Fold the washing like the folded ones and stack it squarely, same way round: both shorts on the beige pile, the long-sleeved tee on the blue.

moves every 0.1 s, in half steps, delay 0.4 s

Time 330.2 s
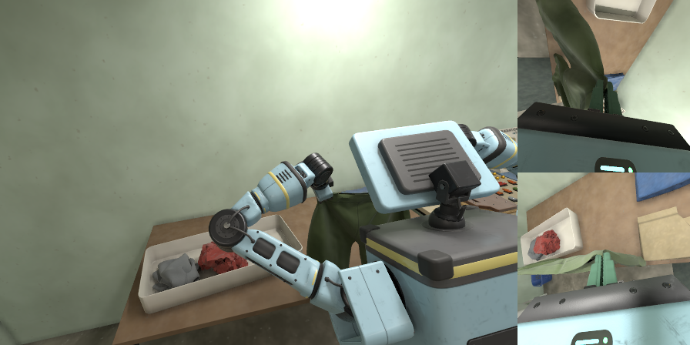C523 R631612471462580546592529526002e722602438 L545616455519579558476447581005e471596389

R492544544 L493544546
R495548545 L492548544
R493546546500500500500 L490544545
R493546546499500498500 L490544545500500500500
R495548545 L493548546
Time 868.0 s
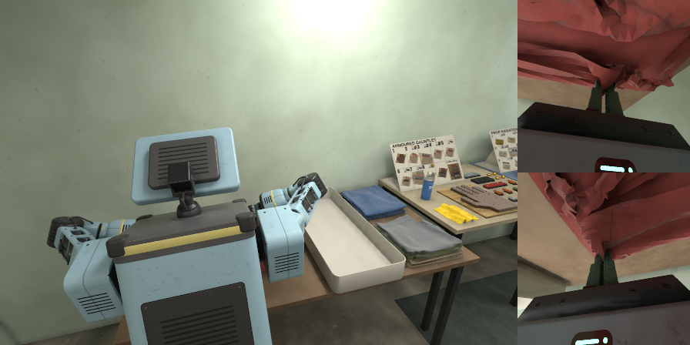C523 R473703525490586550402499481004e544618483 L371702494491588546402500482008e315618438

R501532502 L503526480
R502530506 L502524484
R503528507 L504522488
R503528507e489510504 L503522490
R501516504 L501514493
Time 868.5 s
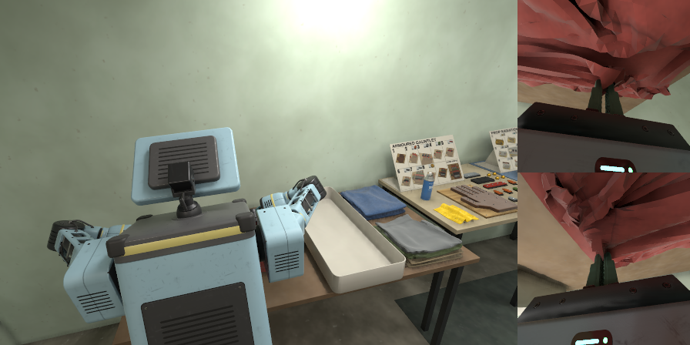C523 R474711525490587548402499481004e543623483 L372708488492588547402500482008e314624437

hold
hold
hold
hold
R501500502499500498515
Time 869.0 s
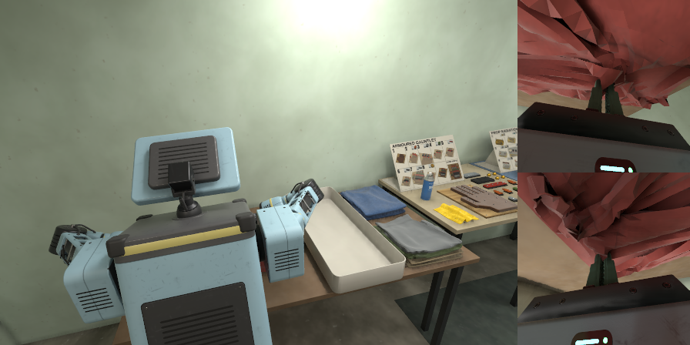C523 R474717527490587548402499481004e541625484 L373713486492588547402500482008e314627437

R501498502499500498512
R501496502500500500500
R500496500500500500508
hold
R499498498
hold
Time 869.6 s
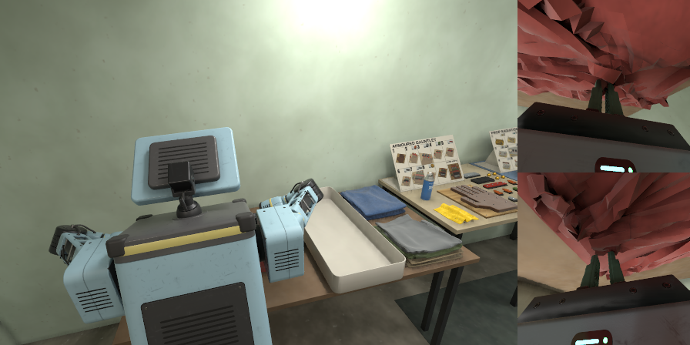C523 R474717527491588548402500481016e541625484 L372713486492588547402500482008e314626437

R500496500
R499480498
R501462497500500500504
R501454497
R500456500498500501504
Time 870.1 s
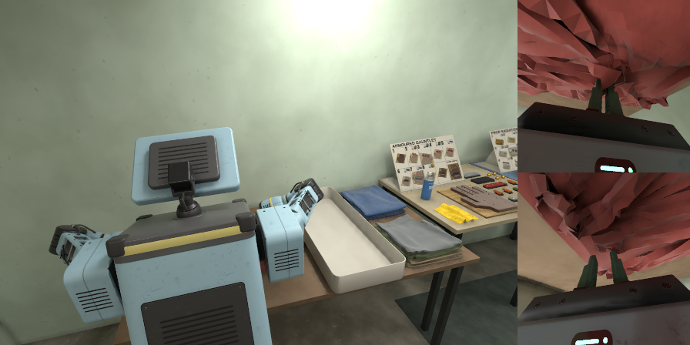C523 R474716527491588548402500481024e541624484 L372713486491588547402500482008e314626437

R501466523493500499500
R500478548486500497504e478472511
R497484557481500497500
R498484559481500497504
R495480558484500498500
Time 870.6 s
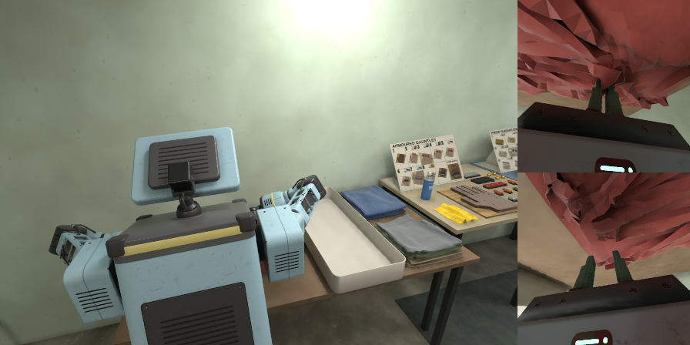C523 R474706527491588547402500481032e543618483 L373713486492588547402500482008e314626437

R496486555484500498503
R495502558
R495520562497500499503e455522516
R493530563
R494526561
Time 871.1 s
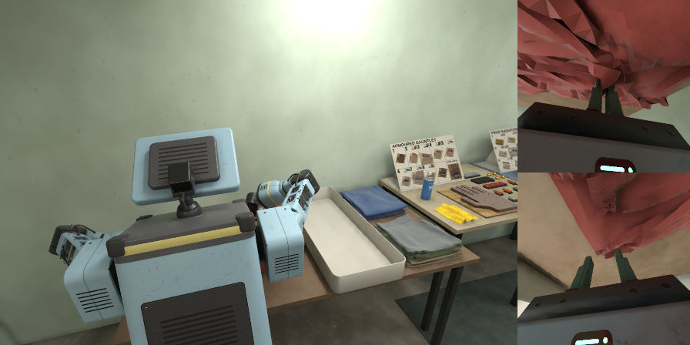C523 R474701542493594532402499482043e534615487 L372713486491588547402500482008e314627437

R498520538
hold
hold
R500500500
hold
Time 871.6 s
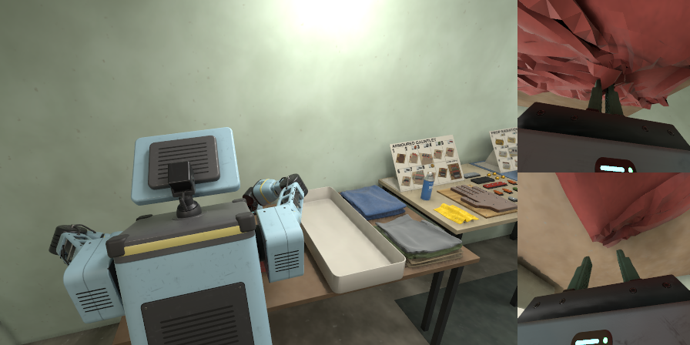C523 R472707558494595529402499482046e524623490 L372713486492588547402500482008e314627437

hold
R483528507488500498496
R470554510479500496500
R472554505483500496500
R488532503
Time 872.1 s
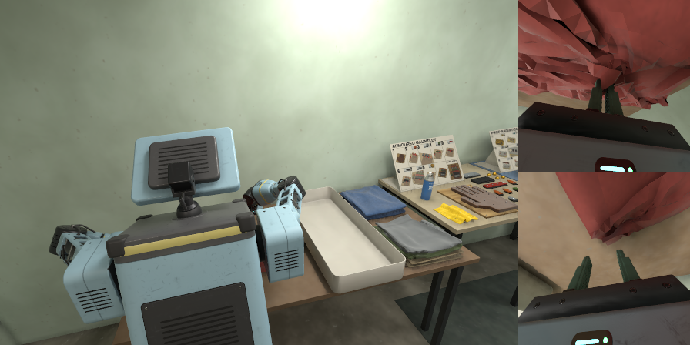C523 R472707558494595530402499482046e523623490 L372713486492588547402500482008e314626437

R500522500
R502524499
R501526502
R501522502
R502514499
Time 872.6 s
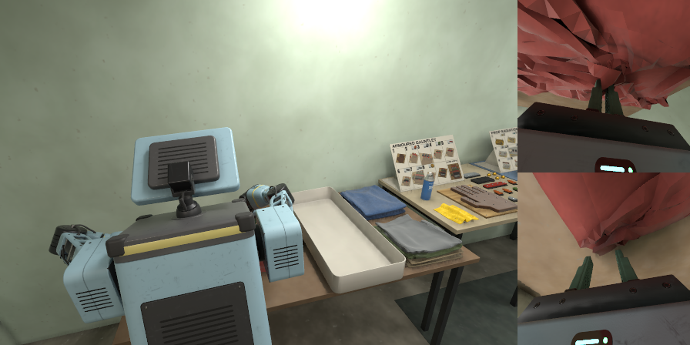C523 R468717560496598520402500482042e511633492 L372713486492588547402500482008e314626437

hold
hold
R500502500500500500495
hold
hold
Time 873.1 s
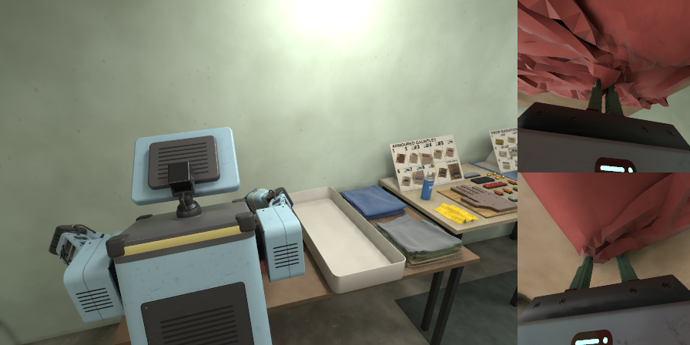C523 R468722560496598520402500482042e510636491 L372713486492588547402500482008e314626437

hold
hold
hold
hold
hold
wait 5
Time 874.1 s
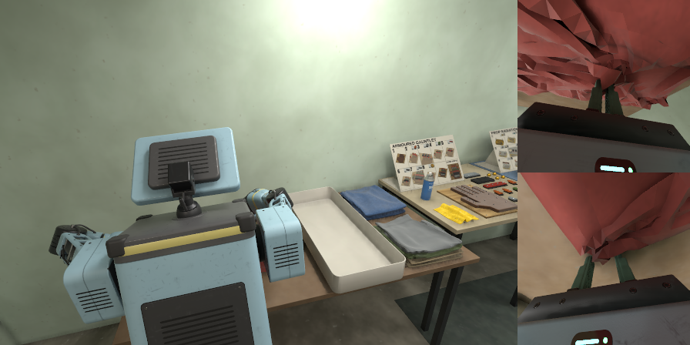C523 R468722560496598520402499482037e510636491 L372713486492588547402500482008e314626437

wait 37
R500500500500500500494
hold
R502500499
hold
R500502500500500500495
R499502498
hold
hold
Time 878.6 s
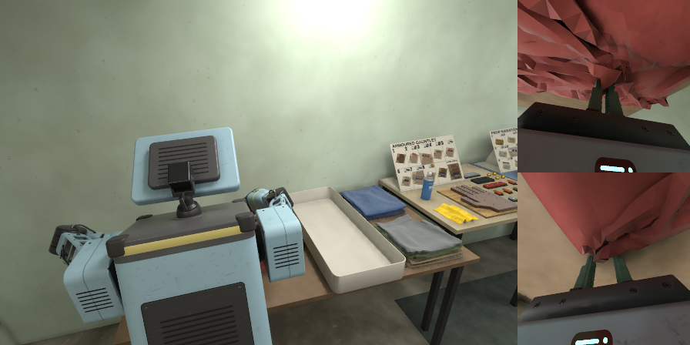C523 R468722560496598520402499482031e510636491 L372713486492588547402500482008e314626437

hold
R500502500500500500495
R499502498
Re499492503
hold
hold
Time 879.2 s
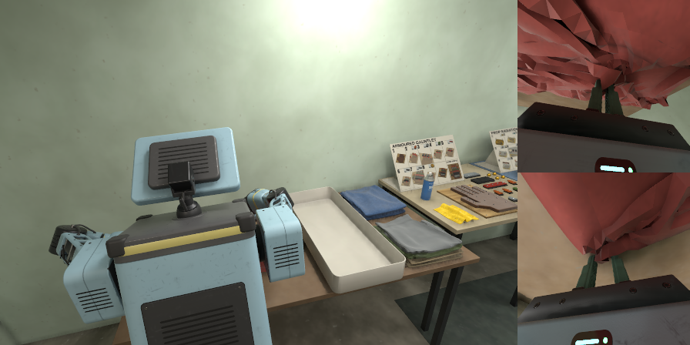C523 R468722559495598520402499482022e511636491 L372713486492588547402500482008e314626437

hold
hold
hold
hold
hold
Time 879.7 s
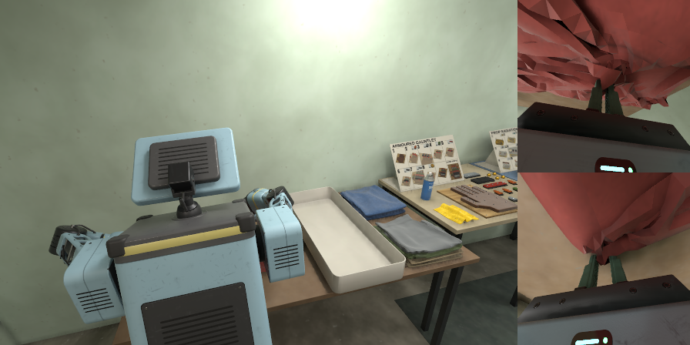C523 R468722559495598520402499482022e511635491 L372713486492588547402500482008e314627437

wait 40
R500500500500500500494
R501500497
hold
hold
hold
R500502500500500500495
hold
hold
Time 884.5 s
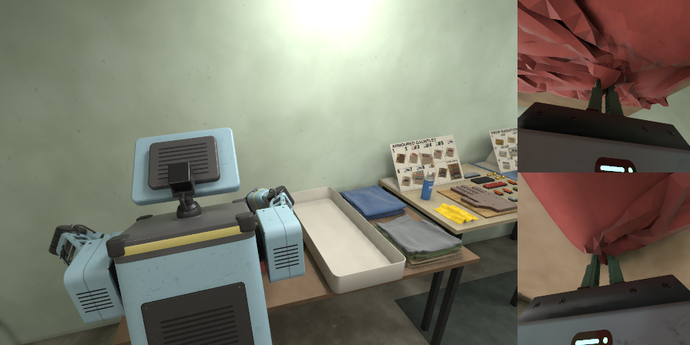C523 R468722559495598520402499482016e511635491 L372713486492588547402500482008e314627437

hold
R499502498500500500497
R501502497500500500504
hold
R500502500499500498490
R500502500
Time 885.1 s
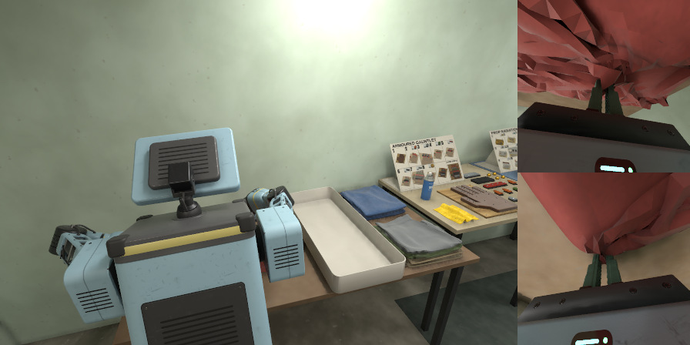C523 R468722559495598520402499482007e511635491 L372713486492588547402500482008e314627437

R500502500500500500500
R501502497
R501500497
R500498500
R501498502
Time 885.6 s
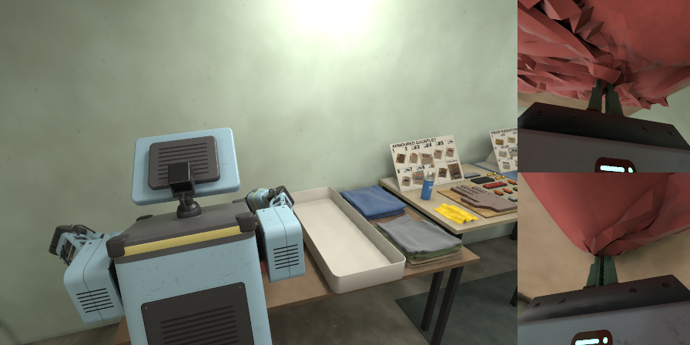C523 R468722559496598520402500482004e511634491 L372713486492588547402500482008e314627437

hold
hold
R501478497504500500500
R503458490509500501500
R507450480510500503500
R511458470510500503500
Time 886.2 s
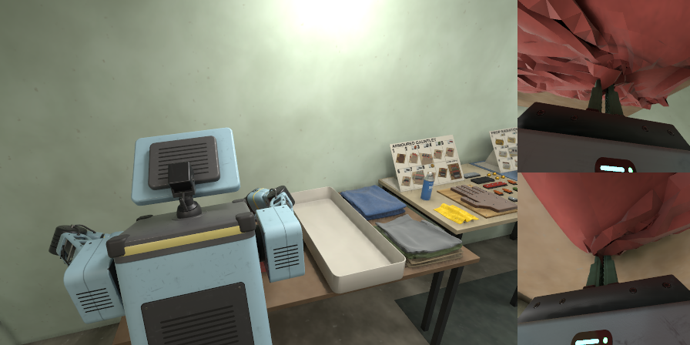C523 R468722558496598520402499482004e512634491 L372713486492588547402500482008e314627437

R516464464510500503500
R517470457509500501500e549458489
R517478452509500501500
R518484448510500503500
R520496447508500503500
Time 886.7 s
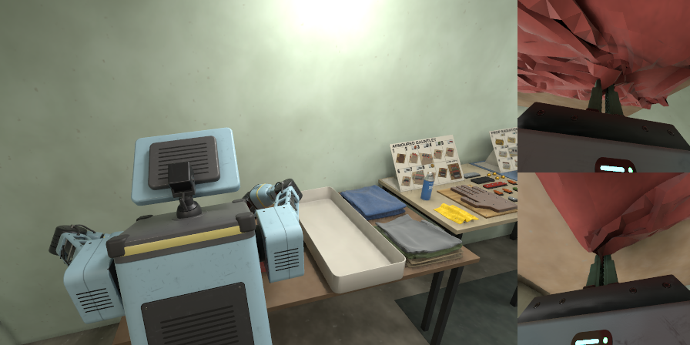C523 R470711554494596528402499482004e524623490 L372713486492588547402500482008e314627437

R520502447507500501500e550506480
R518510449509500501500
R517516452511500500500
R514524460510500503500
R511528468508500503500
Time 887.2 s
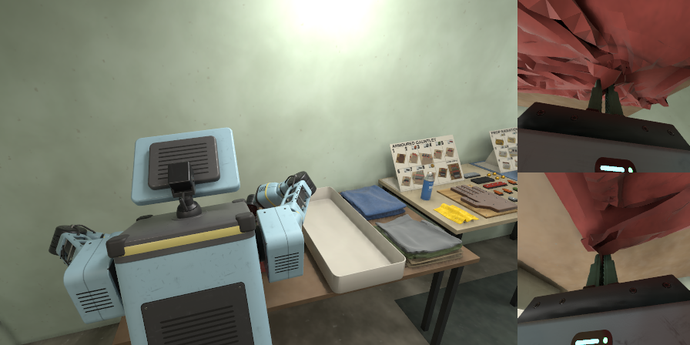C523 R475707540492593536402499482004e538618486 L372713486492588547402500482008e314627437

R506518483
R501506493502500499500
hold
hold
hold
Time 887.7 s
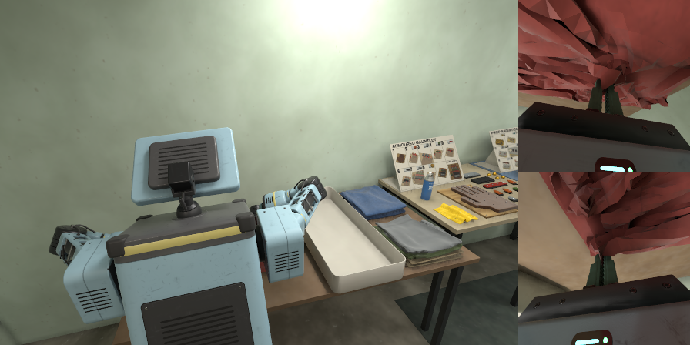C523 R478712529491589544402499482004e545623482 L373713486492588547402500482008e314627437

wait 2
R497504514 L498502505
R495508526 L496502512
R492510529497500499500 L496504517
R492508527 L496504517
R497510519 L496504512
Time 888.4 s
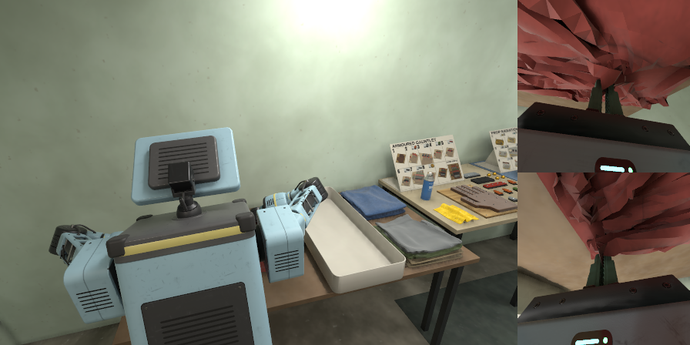C523 R478713529491589544402499482004e544623482 L372713486492588547402500482008e314627437

R499514509 L497504508
R500516504 L498506505
R500514504 L500508504
hold
R500504500
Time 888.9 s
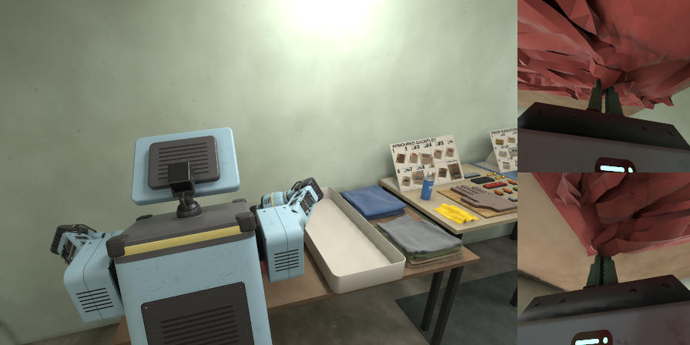C523 R477715536492590543402500482004e540625484 L371714490491588547402500482008e315627438

hold
hold
hold
R500498500500500500514 L498498501
R500496500500500500512 L498498501500500500513
L501496502
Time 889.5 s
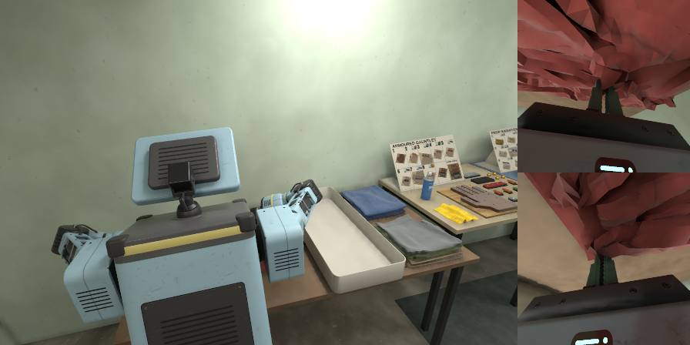C523 R477718536492590543402500482004e540626485 L371715490492588547402500482008e315627438

R500498500500500500508 L500496500500500500520
R500498500 L500496500
R499494498500500500510 L499494498
R498478494e504480499 L500478496e498482501
R499462492 L501460493
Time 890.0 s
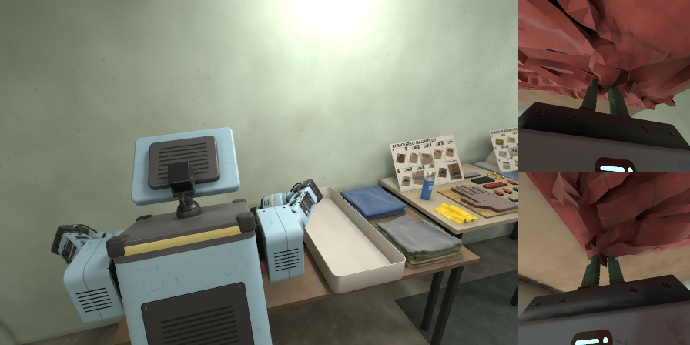C523 R477717536492590543402500482016e540626485 L371714490492588547402500482030e315627438

R502452488 L503452490
R500452483500500500505 L501456493498498501504
R479462463496496500500 L503466507494496500500
R456472444490494497503e481476507 L506476521490494497500
R442476435490494497500 L506480532488494496500
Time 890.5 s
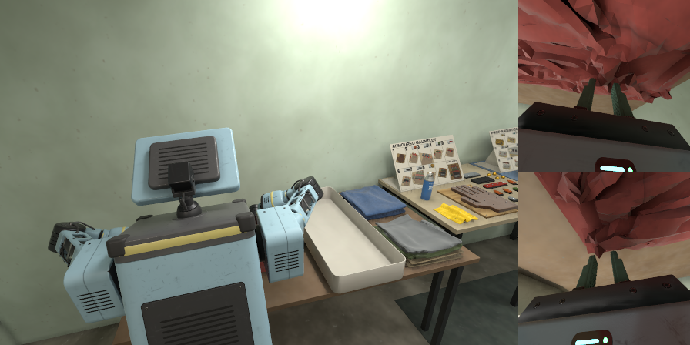C523 R477710535492590543402500482026e542621484 L371707489492588547402500482030e313622437

R439474434490494497503 L505480533486494497504
R442478431490494497500 L506482530486494497500
R442474431490492497504e457480515 L507480529488494496500
R440474431488492498500 L507478529488494496500
R439476434490494497500 L506480530488494498504
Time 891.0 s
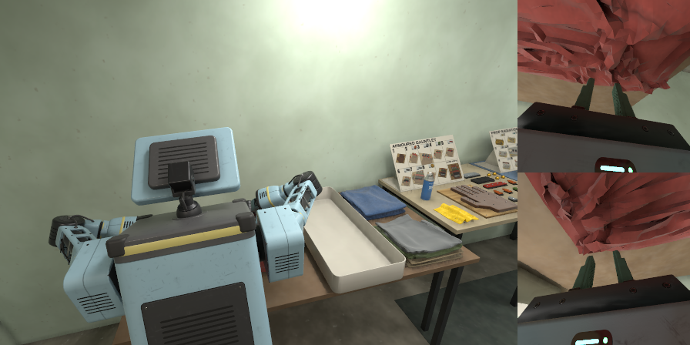C523 R466702521491592537403500478037e538616485 L373700494491592538403500477038e316617440

R437488441492496497500 L507488529488494498500e524486523
R436496448495496498500 L509496529490494497500
R434498453496496500500e431500515 L510498526492496497500
R431500452496496500504 L510502524495496498503
R431498452496496500500 L510500524495496498500
